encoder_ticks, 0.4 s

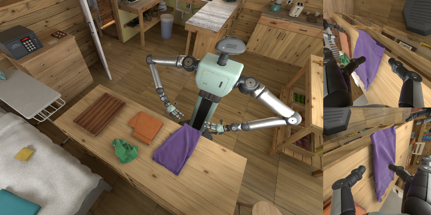R joints 50 81 -101 127 -14 3 36, 329 -176 101, 20 72 -66, 12 65 75, 55, tips 0 -38 145, 23 101 131, 0 35 146, -23 98 133. L joints 63 77 -124 131 -5 -5 35, 280 139 88, 17 -72 -68, -15 66 -74, 54, tips 0 37 145, 23 -101 130, 0 -35 146, -23 -102 129. Torso joints 847. Base. Camera 1086 86 1312, -53 -30 -80, -51 86 2
2613,2974,898,3490,1893,2086,2458,55,0,-38,145,23,101,131,0,35,146,-23,98,133,2760,2921,637,3541,1992,1992,2449,54,0,37,145,23,-101,130,0,-35,146,-23,-102,129,847,0,0,2048

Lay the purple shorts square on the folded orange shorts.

2558,2920,771,3440,2074,2129,2394,55,0,-37,145,23,104,128,0,35,147,-23,104,127,2688,2922,616,3436,2110,2150,2402,55,0,37,145,23,-102,130,0,-36,146,-23,-103,129,846,0,0,2048
